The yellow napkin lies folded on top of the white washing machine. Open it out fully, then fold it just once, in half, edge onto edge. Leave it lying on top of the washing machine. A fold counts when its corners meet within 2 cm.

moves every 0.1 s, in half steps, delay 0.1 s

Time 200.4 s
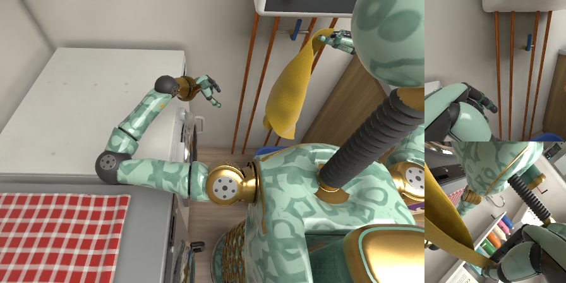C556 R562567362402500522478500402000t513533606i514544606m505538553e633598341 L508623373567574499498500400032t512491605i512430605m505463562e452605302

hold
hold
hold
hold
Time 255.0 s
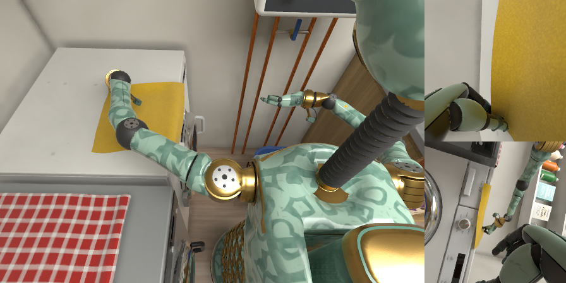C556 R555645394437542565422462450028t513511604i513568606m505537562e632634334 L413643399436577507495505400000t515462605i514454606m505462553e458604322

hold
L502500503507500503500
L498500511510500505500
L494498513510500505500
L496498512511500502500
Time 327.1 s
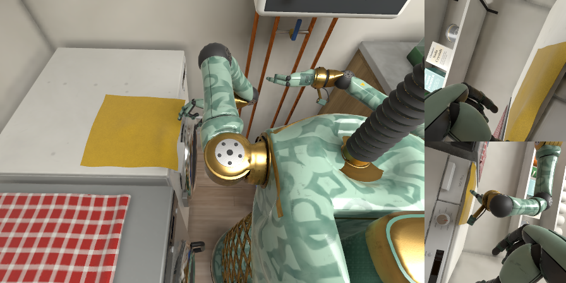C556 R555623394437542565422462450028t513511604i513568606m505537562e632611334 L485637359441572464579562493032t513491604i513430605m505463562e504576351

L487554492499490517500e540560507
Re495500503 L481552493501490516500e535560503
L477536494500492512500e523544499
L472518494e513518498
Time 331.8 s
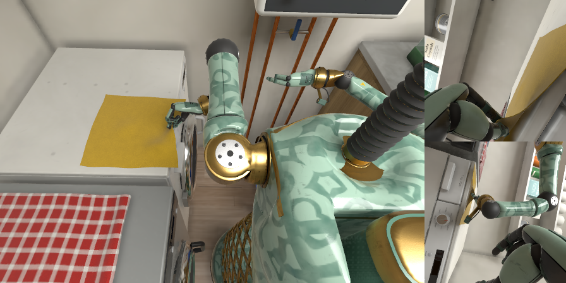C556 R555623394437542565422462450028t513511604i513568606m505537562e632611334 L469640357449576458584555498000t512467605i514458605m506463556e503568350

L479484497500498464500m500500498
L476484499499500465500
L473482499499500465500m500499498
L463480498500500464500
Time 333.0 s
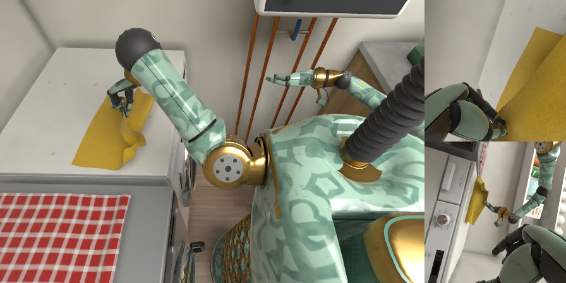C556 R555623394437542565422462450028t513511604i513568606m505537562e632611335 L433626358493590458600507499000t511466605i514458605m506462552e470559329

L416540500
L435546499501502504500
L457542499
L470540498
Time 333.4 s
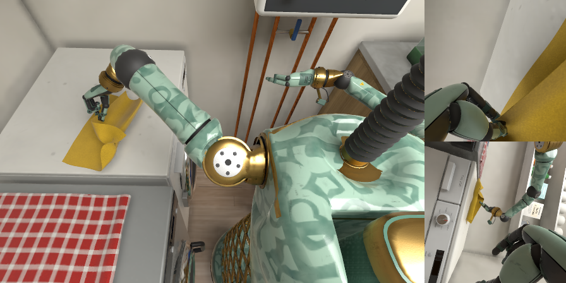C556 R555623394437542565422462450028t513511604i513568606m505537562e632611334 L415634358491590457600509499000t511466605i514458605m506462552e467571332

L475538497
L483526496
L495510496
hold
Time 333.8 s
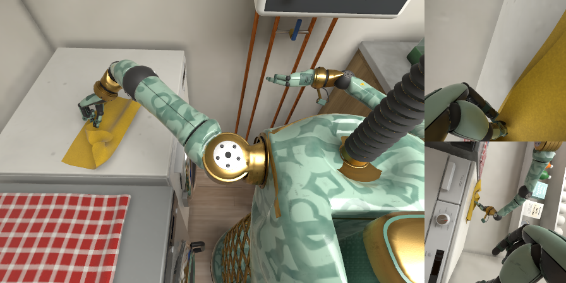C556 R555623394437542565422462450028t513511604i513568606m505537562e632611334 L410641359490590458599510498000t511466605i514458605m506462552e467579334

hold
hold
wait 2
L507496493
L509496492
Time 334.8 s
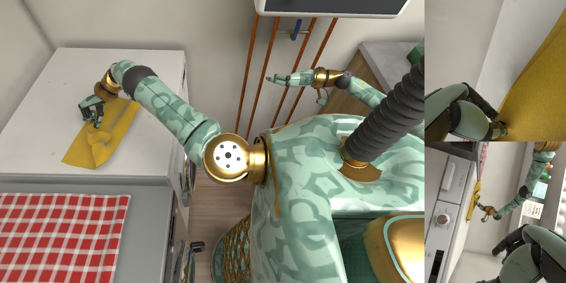C556 R555623394437542565422462450028t513511604i513568606m505537562e632611334 L411641358490590458599510498000t511466605i514458605m506462552e467578334

hold
hold
hold
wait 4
L501484497500506500500
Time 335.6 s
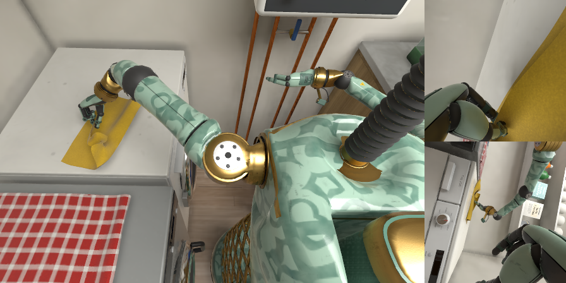C556 R555623394437542565422462450028t513511604i513568606m505537562e632611334 L411641358490590458599510498000t511466605i514458605m506462552e467578334

L494470499500512500500
L492472498500514500500
L491484497500512500500
L491500497500512500500
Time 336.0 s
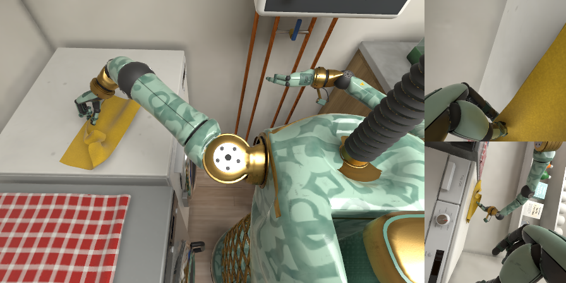C556 R555623394437542565422462450028t513511604i513568606m505537562e632611334 L409637359487590459599510490000t511466605i514458605m506462552e466574331

L490512499501512502500
L490518499501512502500
L491520497500512500500
L495512496
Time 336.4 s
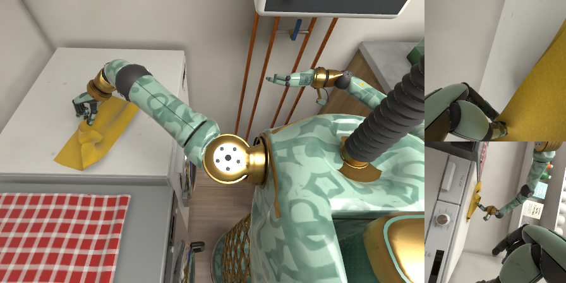C556 R555623394437542565422462450028t513511604i513568606m505537562e632611334 L405640359483590460598510482000t510466605i514458605m506462552e465576331

hold
hold
hold
hold
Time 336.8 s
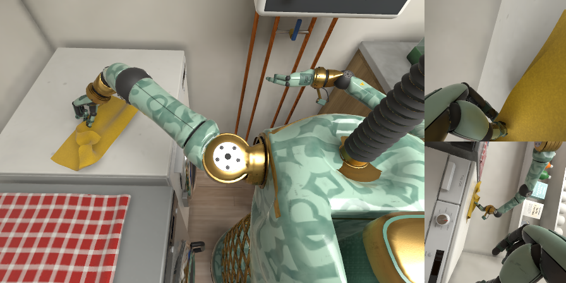C556 R555623394437542565422462450028t513511604i513568606m505537562e632611334 L405641359483590460597510480000t510466605i514458605m506462552e465577331

hold
L502498496501500502500t503487496i502512495m500500501
L502498496502500503500t503500499i500498500m500501504
L501498497501500504500t502513500i498482501m500501507
L501496497501500504500t502517500i497480500m500499506
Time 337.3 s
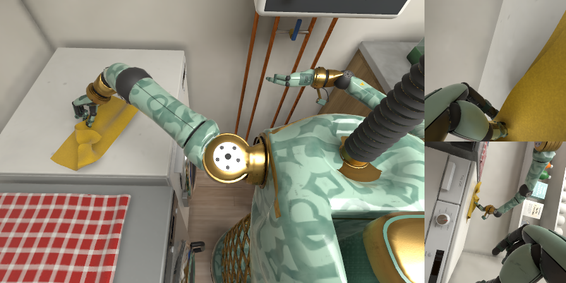C556 R555623394437542565422462450028t513511604i513568606m505537562e632611334 L404641360481590461597512480000t512469605i515453606m506463556e465577331

L498496497502500506500t501516500i498483499m500500505
L498496497502500506500t500508499i499492499m500501503
Li500498500m500501503
Lt500501500
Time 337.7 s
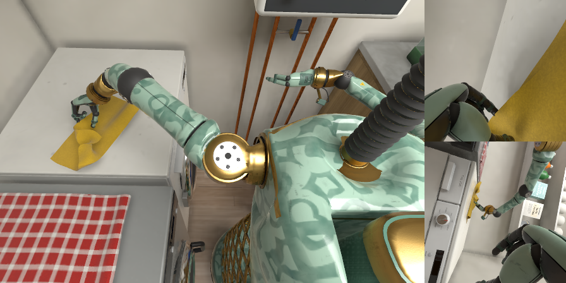C556 R555623394437542565422462450028t513511604i513568606m505537562e632611334 L403641360478590461597515480021t513484604i513437605m506464562e466577332

hold
hold
L511478502504498502500
L515460509506496506500
L521452510506496506500
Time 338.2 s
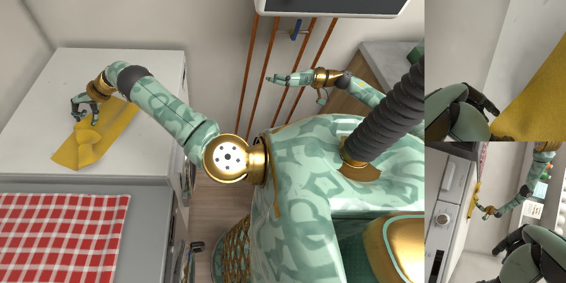C556 R555623394437542565422462450028t513511604i513568606m505537562e632611334 L404637362477590463597517482022t512485605i513438606m506463563e466574332

L525452513508496505500e503476498
L536452515511492502500e508472497
L548452519513490498500
L560452523517490496500
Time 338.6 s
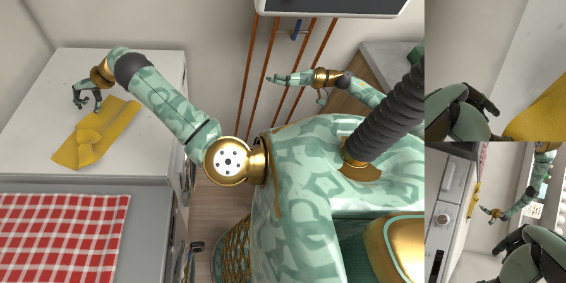C556 R555623394437542565422462450028t513511604i513568606m505537562e632611334 L411626366477592469597520488022t512484605i513438606m506463563e468566331

L570452526518488495500
L576458525517488494500
L578468525516490492500
L582480528515490490500
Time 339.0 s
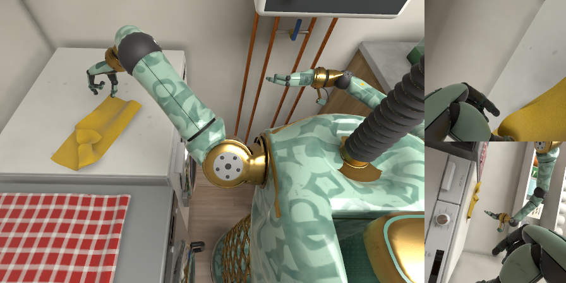C556 R555623394437542565422462450028t513511604i513568606m505537562e632611334 L427618373483597480599517498022t512484605i513438606m506463563e473557330

L587488527515490490500e525490517
L590492528512492490500e525492517
L585496524512492490500e528494518
L555498515
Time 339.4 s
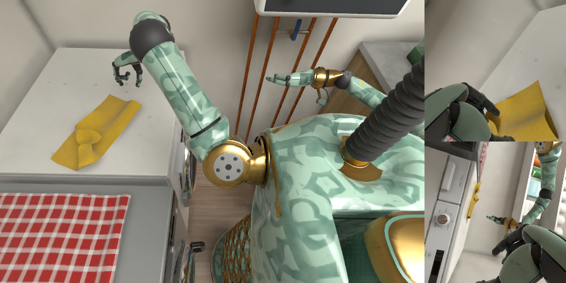C556 R555623394437542565422462450028t513511604i513568606m505537562e632611334 L445616380491599489599510506022t512484605i513438606m506463563e479554333

hold
hold
L499500496502500499500
hold
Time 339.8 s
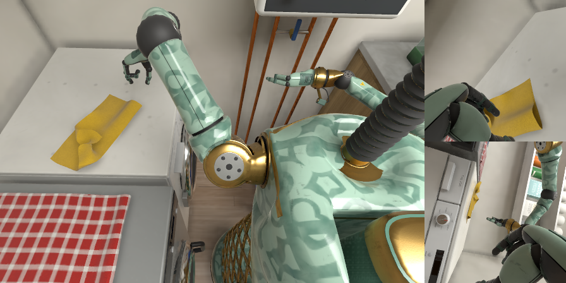C556 R555623394437542565422462450028t513511604i513568606m505537562e632611335 L447616381492599490599509507022t512484605i513438606m506463563e480553333

hold
hold
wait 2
L501500497
hold
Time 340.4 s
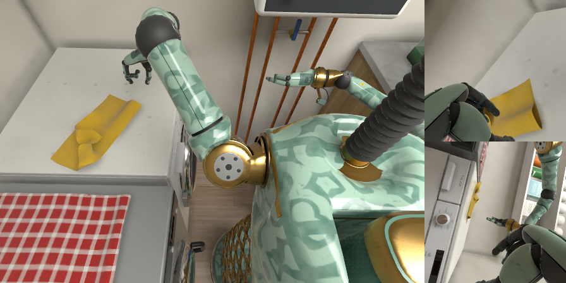C556 R555623394437542565422462450028t513511604i513568606m505537562e632611334 L447616381492599491599509507022t512484605i513438606m506463563e480553333

hold
hold
L485514481501486504500t500491500i500509500
L467528464500472512500t500487500i500513500
L458534458502466513500t500488500i500512500
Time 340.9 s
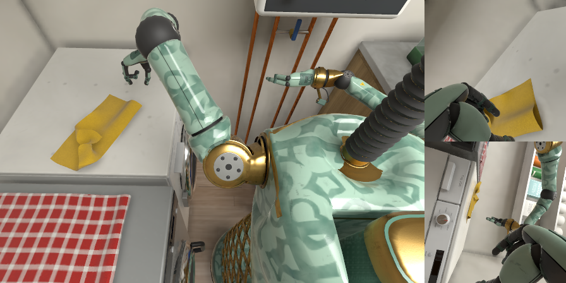C556 R555623394437542565422462450028t513511604i513568606m505537562e632611334 L445618379490599490598511514015t512480605i513442606m506463563e479555334

L458534461502466513500t500496500
L458536461499466513500t500496500
L457540459498468511500t501496498i501506498m500500499
L457542459498472508500t500497500i500501500
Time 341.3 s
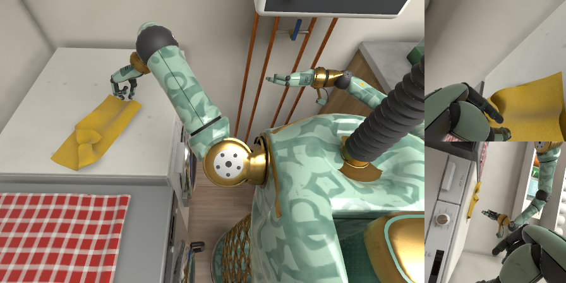C556 R555623394437542565422462450028t513511604i513568606m505537562e632611335 L435626371484598486590520539002t513472605i513451606m506463563e477563337

L453544461498474508500t500499500
L452548462495476508500
L455546465495478508500
L475526476499486506500m500500501
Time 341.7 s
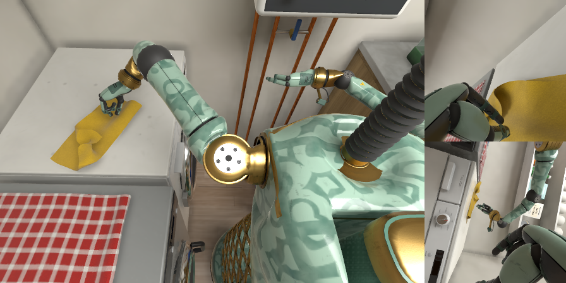C556 R555623394437542565422462450028t513511604i513568606m505537562e632611334 L424637363482596480579526555000t513470604i513452606m506463562e474576340

L493506490
hold
L506496494500500500500
hold
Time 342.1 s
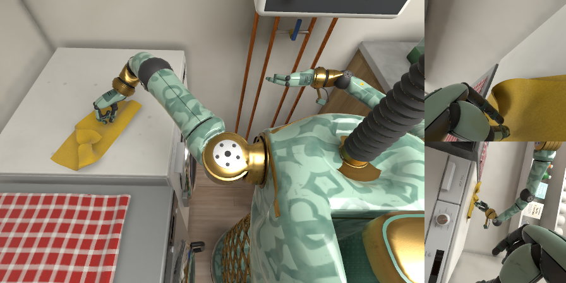C556 R555623394437542565422462450028t513511604i513568606m505537562e632611334 L421639361481596479577527558000t513470604i513452606m506464563e474577340

L501500494
L498512489500496500500
L494520483500492500500
L491518479500494500500
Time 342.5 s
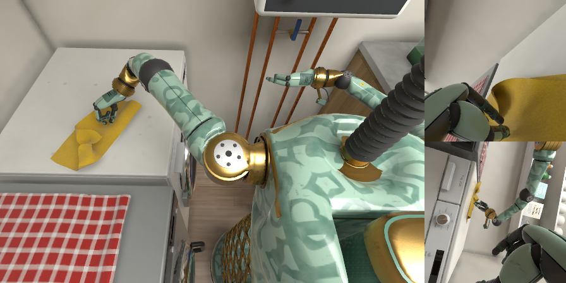C556 R555623394437542565422462450028t513511604i513568606m505537562e632611334 L420641360482596479575527560000t513470604i513452606m506463563e474581340

L490512480501496502500
L490506480
L491504482
L493504485500500500500
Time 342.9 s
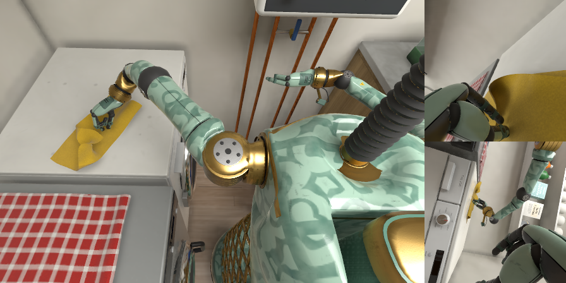C556 R555623394437542565422462450028t513511604i513568606m505537562e632611334 L417644357482596479574528562000t513470604i513452606m506463563e472582339

L498506489
L500506493
hold
hold
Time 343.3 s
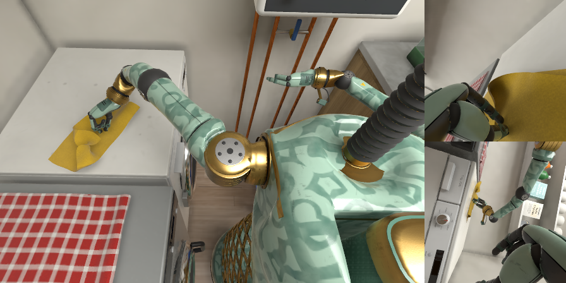C556 R555623394437542565422462450028t513511604i513568606m505537562e632611335 L416644356482596479574527562000t513468604i513452606m506463563e472583339

L497504492502500499500t500512501i500492499
L495502489501500497500t500523501i499484500
L495502489501500497500t500535499i499476500
L497504492502500496500t501545496i500474500
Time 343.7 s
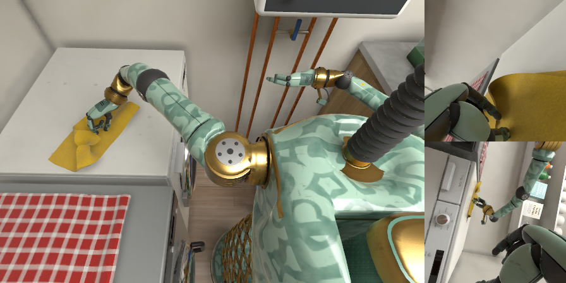C556 R555623393437542565422462450028t513511604i513568606m505537562e632611335 L415643355483596479574526562015t513478604i512437606m506463563e471583338

L499506496t501550491i500475498
L501510497502500496500t502547487i501483498
L499516498t502537484
L496512498500500500500t502519487i500498499
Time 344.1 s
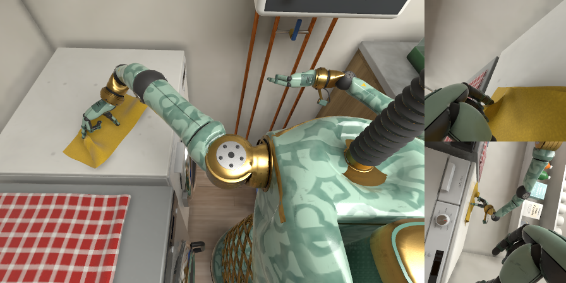C556 R555623394437542565422462450028t513511604i513568606m505537562e632611335 L415643354486597482574522563074t512524597i513411604m506463563e470582337

L496508493502500499500t503511492
L496504491t503505497
L498500489500500500500t502501500
L499498491500500500500t502497503
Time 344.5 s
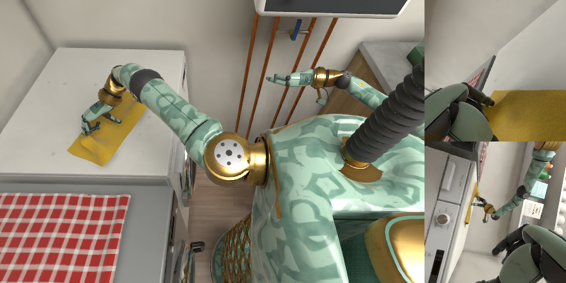C556 R555623394437542565422462450028t513511604i513568606m505537562e632611335 L414644354488598483575520563077t514529594i513415605m506463563e469581336

L499498491502500499500t501493505
L498500489502500499500t500491506
L498500489t500489506
L499500491500500500500t499488506
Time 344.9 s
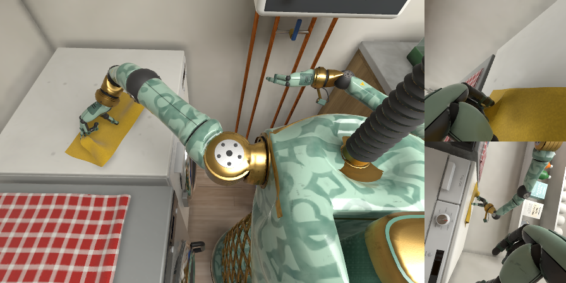C556 R555623394437542565422462450028t513511604i513568606m505537562e632611335 L413643353490598485575518563071t514523598i513415605m506463563e468580335

L499502491502500499500t499487506
L497502492501500497500t500487505
L496502491501500497500t500487505
L499504491t500489504
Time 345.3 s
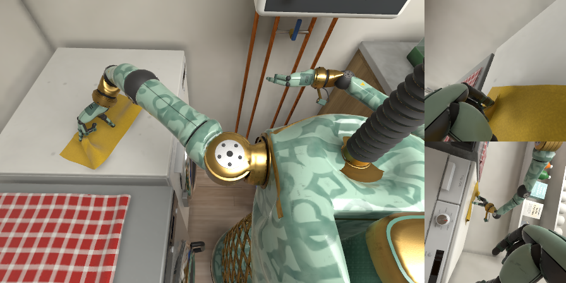C556 R555623394437542565422462450028t513511604i513568606m505537562e632611335 L412643352493599487576514564062t513513602i513415605m506463563e466580333

L499504491500500500500t501490503
L496504491502500499500
L496504491
L496504491500500500500
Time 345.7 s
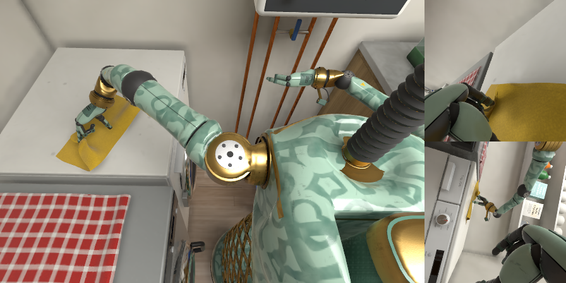C556 R555623394437542565422462450028t513511604i513568606m505537562e632611335 L411643351494599488576512564057t512508604i513414605m506463563e466580332

L497504492
L497504492t501496501
hold
Lt501497501
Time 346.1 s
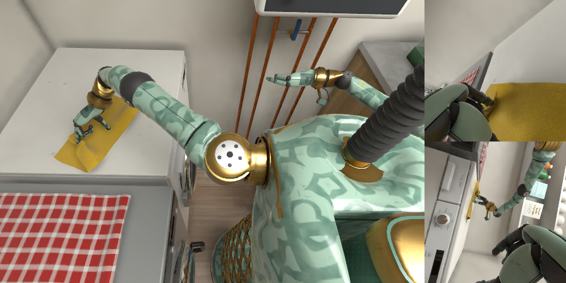C556 R555623394437542565422462450028t513511604i513568606m505537562e632611335 L410643351495599489576511564058t512509604i513414605m506463563e465580332

hold
hold
Lt502497501i502497499
Li504497499
hold
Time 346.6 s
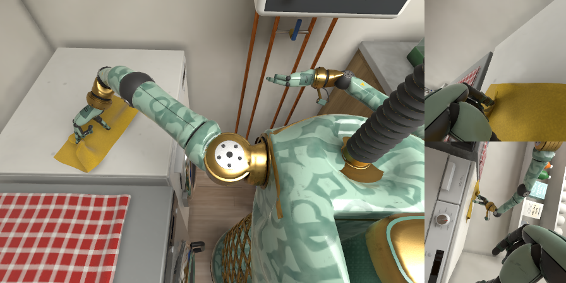C556 R555623394437542565422462450028t513511604i513568606m505537562e632611335 L410643351495599489576512564058t512509604i514414605m506463563e465580332

Li504497499
hold
hold
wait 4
L502502496496500505500
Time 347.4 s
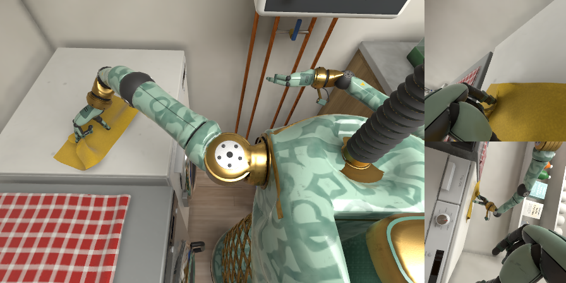C556 R555623394437542565422462450028t513511604i513568606m505537562e632611335 L410643351495599489576512564058t513509604i518415606m506463563e465580332

L505500497493500507500
L505500497492500510500
L503500498492500510500
L503500498490500511500
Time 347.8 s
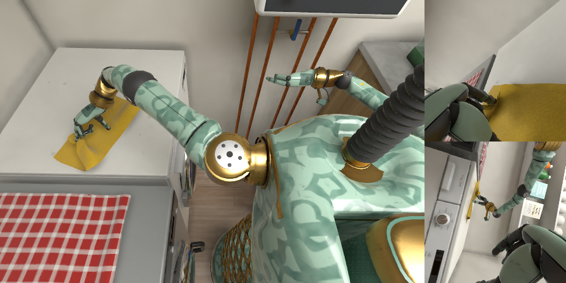C556 R555623394437542565422462450028t513511604i513568606m505537562e632611335 L410643351489598484575518564058t513509604i518415606m506463563e467580334

L505500497490500511500
L505500497492500510500
L503500498492500510500
L502500496490500511500
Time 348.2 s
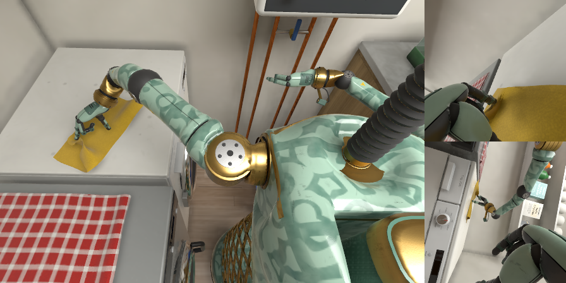C556 R555623394437542565422462450028t513511604i513568606m505537562e632611335 L411642351483596479574527562057t513509604i518415606m506463563e469581336

L502500496492500510500
L502502496494500506500
hold
hold
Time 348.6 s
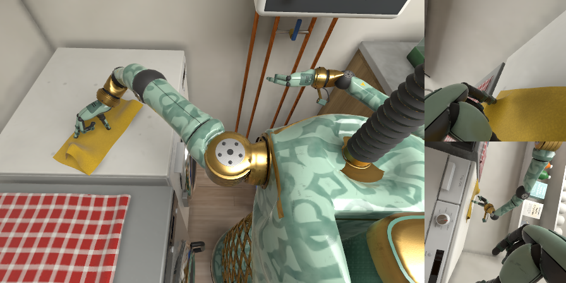C556 R555623394437542565422462450028t513511604i513568606m505537562e632611335 L411641351479595476573531561057t512509604i518415606m506463563e470582337

hold
hold
hold
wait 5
L498476487503510498500t500496501i494503500e484454479
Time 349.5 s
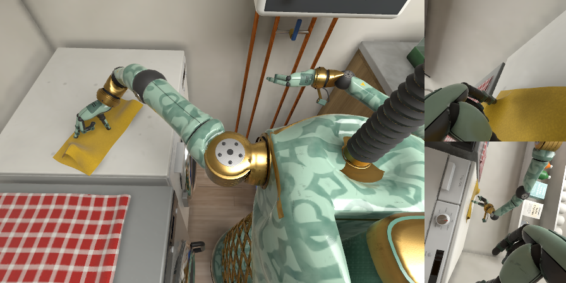C556 R555623394437542565422462450028t513511604i513568606m505537562e632611335 L411641351479595476573531561057t512509604i518415606m506463563e470582337

L497454478509522492500t500488501i494511500
L497458473510530489500t500488500
L496474469508532490500t500490500i499506499
L495486470506532491500t500501500i500497500
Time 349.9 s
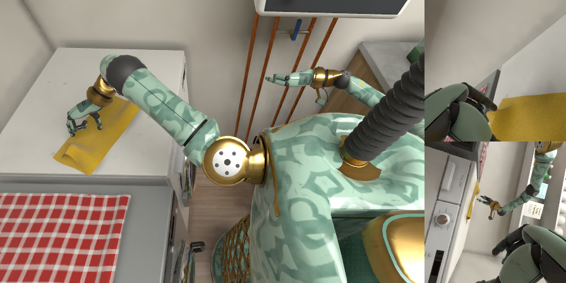C556 R554623394437542565422462450028t513511604i513568606m505537562e632611334 L409634347483598486586522547039t513496605i513426606m506463563e464565324

L494492473505534490500t500494500i500504500m500500498
L491498472505534490500t500497499i500501499m499500500
L490502470505534490500t500498499i500500499
L489504469505534490500t500501500i500499500e496484464
